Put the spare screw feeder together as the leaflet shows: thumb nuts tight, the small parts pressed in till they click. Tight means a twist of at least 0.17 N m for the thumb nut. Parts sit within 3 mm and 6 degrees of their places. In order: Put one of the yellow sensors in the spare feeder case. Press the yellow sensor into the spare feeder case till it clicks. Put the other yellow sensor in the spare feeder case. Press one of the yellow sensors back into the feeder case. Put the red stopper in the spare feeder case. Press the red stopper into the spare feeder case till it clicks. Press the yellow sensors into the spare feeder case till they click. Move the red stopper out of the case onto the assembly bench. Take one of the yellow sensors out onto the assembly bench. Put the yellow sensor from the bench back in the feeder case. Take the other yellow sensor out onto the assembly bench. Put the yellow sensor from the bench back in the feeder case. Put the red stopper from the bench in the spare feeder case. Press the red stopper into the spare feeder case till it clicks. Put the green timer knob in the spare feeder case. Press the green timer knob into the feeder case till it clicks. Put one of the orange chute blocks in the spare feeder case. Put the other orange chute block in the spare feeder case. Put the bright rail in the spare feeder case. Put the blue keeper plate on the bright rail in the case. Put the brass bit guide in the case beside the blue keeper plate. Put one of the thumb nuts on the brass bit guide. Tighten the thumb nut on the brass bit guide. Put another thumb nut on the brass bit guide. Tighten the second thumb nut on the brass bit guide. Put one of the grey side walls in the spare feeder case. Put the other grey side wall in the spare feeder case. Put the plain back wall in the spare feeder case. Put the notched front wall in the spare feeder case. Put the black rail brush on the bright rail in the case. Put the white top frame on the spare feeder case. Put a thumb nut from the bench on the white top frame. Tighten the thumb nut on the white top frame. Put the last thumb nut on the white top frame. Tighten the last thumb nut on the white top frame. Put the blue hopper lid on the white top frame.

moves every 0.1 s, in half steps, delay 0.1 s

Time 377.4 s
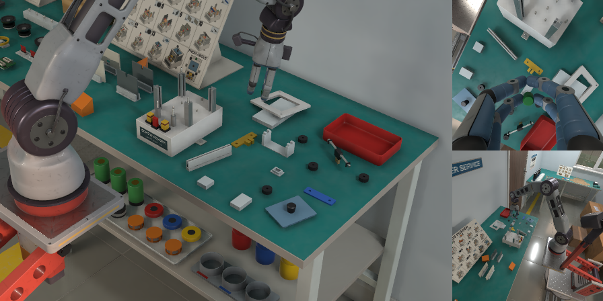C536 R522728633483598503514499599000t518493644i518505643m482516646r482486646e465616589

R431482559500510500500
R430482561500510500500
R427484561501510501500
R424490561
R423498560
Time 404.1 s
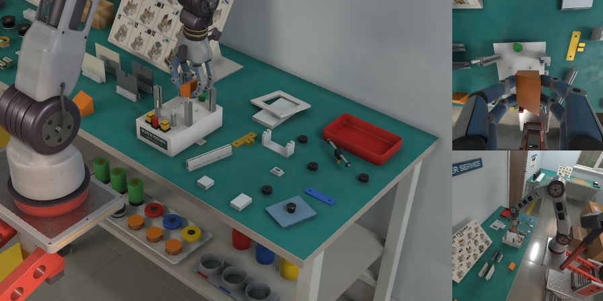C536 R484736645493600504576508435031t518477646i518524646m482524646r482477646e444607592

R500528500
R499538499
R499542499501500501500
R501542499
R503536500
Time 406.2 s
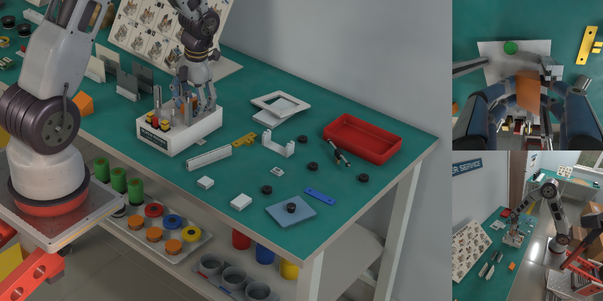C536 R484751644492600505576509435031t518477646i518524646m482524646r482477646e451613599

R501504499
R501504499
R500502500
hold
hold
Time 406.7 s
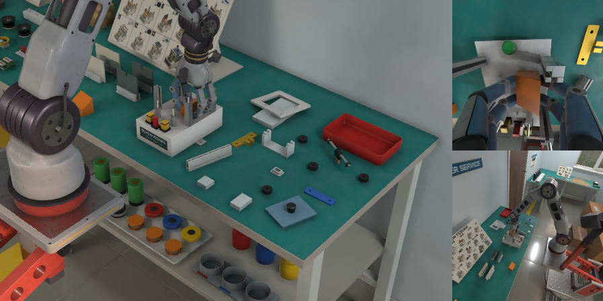C536 R484751644492600505576509435031t518477646i518524646m482524646r482477646e451613599

hold
hold
hold
hold
hold
hold
R500504500
R500506500
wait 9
R500502500t500512496i500482494m500481494r500518494
Rt500504499i500494499m500493499r500506499
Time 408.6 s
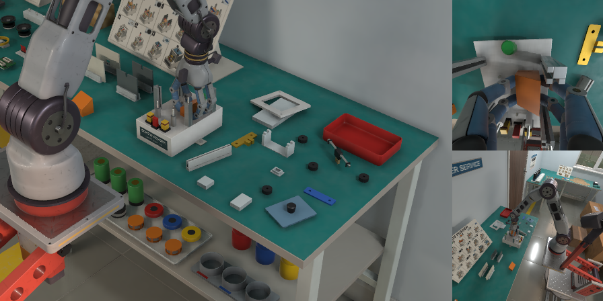C536 R484752644492600505576509435032t518477646i518524646m482524646r482477646e451614600

Rt500499500i500501500m500501500r500500501
Rr500499500
Rt500499500
Ri500501500m500501500r500500499
Rt500497500i500503500m500502500r500498500
Rt500495500i500505500m500505500r500494500
Rt500495500
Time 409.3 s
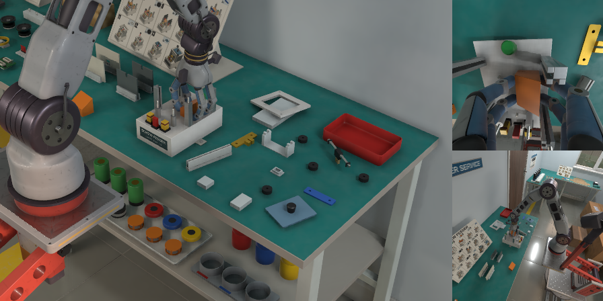C536 R484752644492600505576509435041t518472646i518529646m482528646r482473647e452614600

Ri500502500r500496500
Rr500499500
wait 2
R500490500
R500476500
R501454501
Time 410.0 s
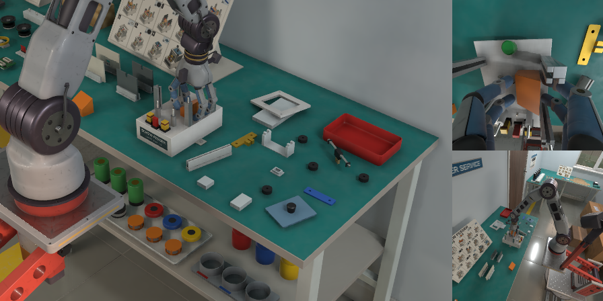C536 R484751644492600505576509435046t518469646i518531646m482531646r482469647e451613599

R501436501i500501500
R500418503
R496410504t500498500i500502500m500502500r500498500
R482420508499502501500
R463438515497502500500t500498500m500502500r500498500
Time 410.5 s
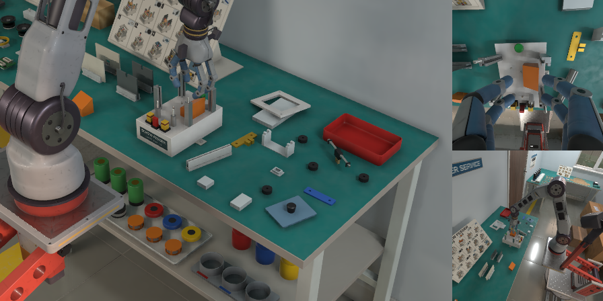C536 R483732645492600505575509435049t518468646i518532646m482532646r482468647e442605590

R439466523496502499500t500497500i500503500m500503500r500497500
R420488530496504499500
R411504534493504499500t500496500i500504500m500504500r500496500
R409506537493504499500t500498500i500502500m500502500r500498500
R410508535494504500500t500496500i500504500m500504500r500496500
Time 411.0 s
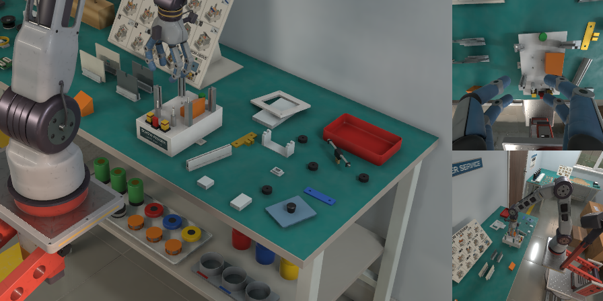C536 R464728653494600500574505433056t518464646i518536646m482536646r482464646e432603591

R411508531496504499500t500498500i500502500m500502500r500498500
R412516524497504500500t500497500i500504500m500504500r500496500
R410524520496504502500i500502500m500502500r500498500
R410530514t500498500i500503500m500503500r500497500
R407530514496504502500
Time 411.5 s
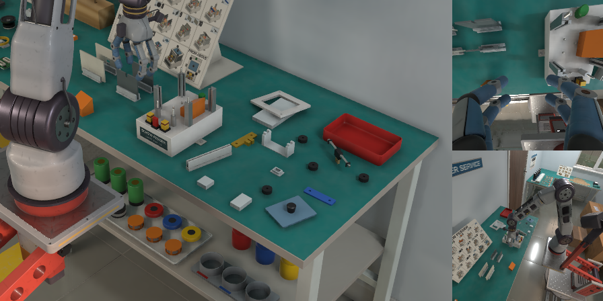C536 R442732659494600497571502430063t518460646i518539646m482539646r482461646e424604596

R409530513t500498500m500502500r500498500
R410532514496504502500i500502500
R409532515497504503500m500502500r500498500
R409536518497504503500t500499500
R413538519499504501500t500498500i500502500r500498500
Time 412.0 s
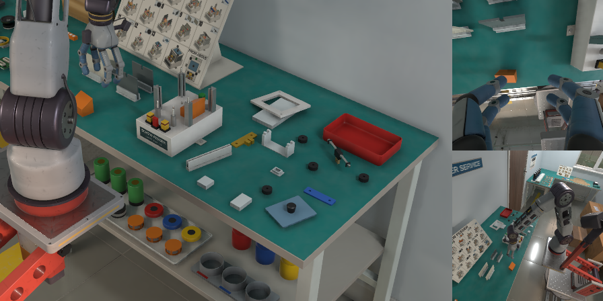C536 R419740663493600494569500428067t518458646i518542646m482542646r482458646e416607605

R423542517497504500500
R440550514
R458556511
R475548507
R486532506
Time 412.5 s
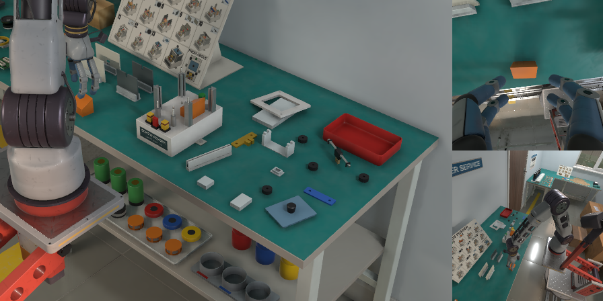C536 R405753666493599492568499427070t518457646i518543646m482542646r482457646e410614616

R495514503
hold
hold
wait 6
R500504500
R500508500t500501500i500498500m500499500r500501500
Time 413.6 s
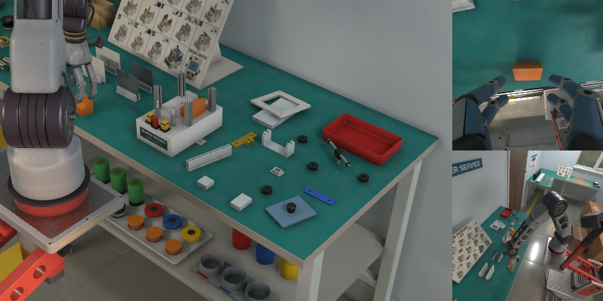C536 R405754667493599493568499427070t518457646i518543646m482542646r482457646e410615617

R500518500i500499500
R500526500t500502500
R500532500501500501500t500504500i500494500m500494500r500506500
R501530499t500501500i500499500m500499500r500501500
R501522499
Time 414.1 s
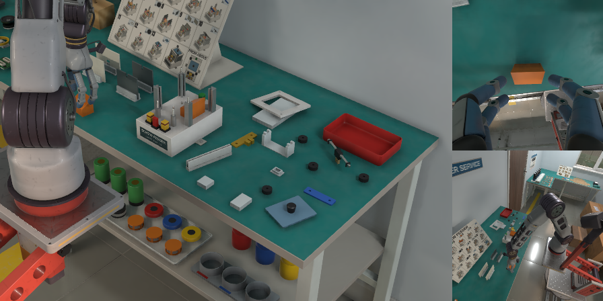C536 R404760667492599493568500427064t518460646i518540646m482539646r482460646e410618621

R501514499m500502500
R500506500
hold
hold
R500500500
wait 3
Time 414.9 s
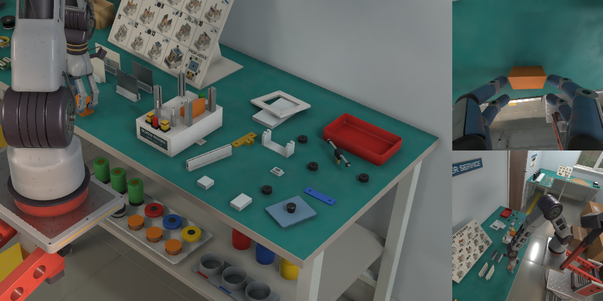C536 R405762666492599493568500427066t518459646i518541646m482540646r482459646e410619622

hold
Rt500501500i500498500m500499500r500501500
Rt500502500i500497500m500497500r500503500
R499502499t500510500i500486499m500486499r500514499
Rt500502500i500498500m500498500r500502500
hold
Rt500500501i500501501m500500501r500500501
Rt500504500i500494500m500493500r500507500
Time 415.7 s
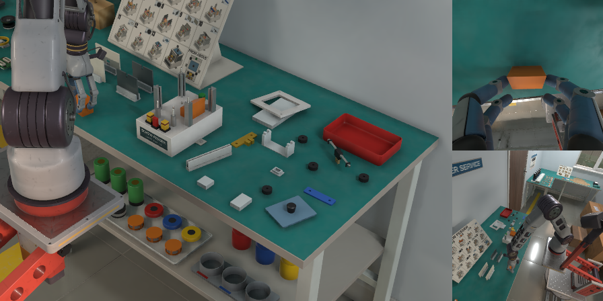C536 R404763666492599493568500427058t518463646i518536646m482536646r482464647e410619623

Rt500514498i500480497m500479496r500521496
Rt500501500i500499500m500499500r500501500
Rt500504499i500494499m500497499r500503499
Rt500512498i500484497m500491498r500509498
Rt500517496i500477494m500482494r500519494
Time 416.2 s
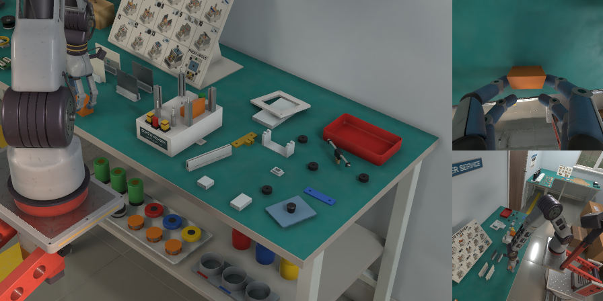C536 R404763666492599493568500427052t518465646i518533646m482524645r482476645e410619623

Rt500515497i500480495m500487496r500513496
Rt500512498i500483497m500497500r500503500
Rt500509499i500487498m500506503r500494503
Rt500507499i500490498m500509503r500491503
Rt500506500i500492499m500509503r500491503
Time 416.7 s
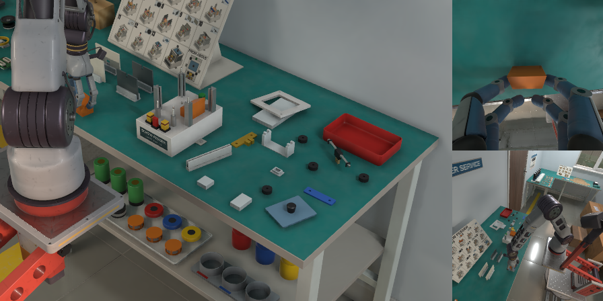C536 R404763666492599493568500427051t518466647i518533647m482517644r482483644e410619623

Rt500505499i500494499m500508502r500492502
Rt500504499i500495499m500506501r500494501
Rm500504501r500496501
Rt500503500i500496500m500503501r500497501
Rt500504500i500495500
R500496500
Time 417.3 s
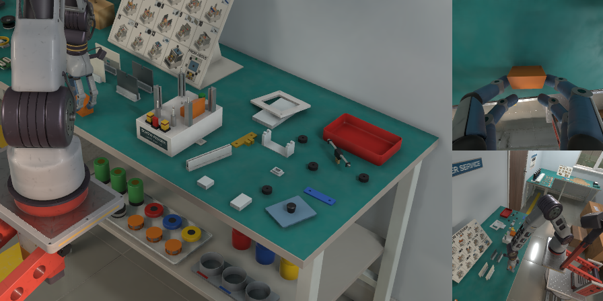C536 R404763666492599493568500427053t518465647i518534647m482526646r482474646e410619623

R501486501
R501472501t500503499i500495499
R501454501i500495499m500501500r500499500
R506444500500496500500i500496499
R521442497500484500500
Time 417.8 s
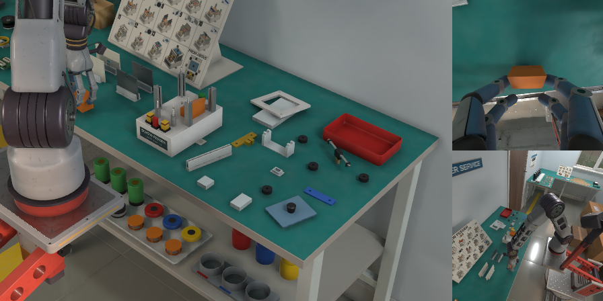C536 R405756666492599493568500427053t518465647i518534647m482527646r482473647e410614617

R537450495500474500500t500505499i500493499m500498499r500502499
R546458490499468499500t500506500i500491499m500496499r500504499
R549464490499464499500t500506499i500490498m500496499r500504499
R549466490499464499500i500491498
R549466490500464500500t500505499i500493499m500501500r500499500
